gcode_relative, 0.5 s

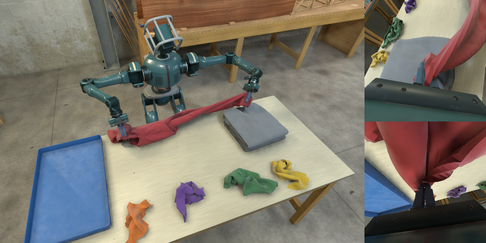R 462 -384 939, 54 10 -84, -3 99 10, 4. L 456 467 972, 50 -58 -65, -84 -12 -54, 5. Base. Camera 1432 -355 1938, -67 24 -70, 34 94 0

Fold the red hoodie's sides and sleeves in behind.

T1 G91 G1 X78.6 Y-0.9 Z-51.4 A-1.0 B5.2 C0.1 S0.0
T2 G91 G1 X70.2 Y-15.8 Z-17.2 A8.0 B-7.7 C-5.2 S0.0
